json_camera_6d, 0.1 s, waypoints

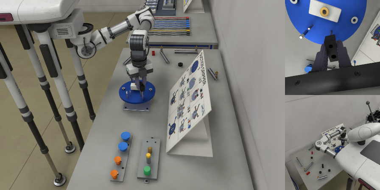R -7 -44 1103, 6 77 64, 92 -29 27, 20. Base. Camera 820, -5 -77 -63
{"arm": {"position": [-0.007, -0.044, 1.103], "rotation": [-0.387, -0.570, 0.725, 0.921, -0.286, 0.266], "gripper": 0.020}, "base": [0.000, 0.000, 0.000]}

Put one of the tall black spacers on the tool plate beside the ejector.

{"arm": {"position": [-0.006, -0.039, 1.106], "rotation": [-0.378, -0.572, 0.728, 0.924, -0.281, 0.259], "gripper": 0.000}, "base": [0.000, 0.000, 0.000]}
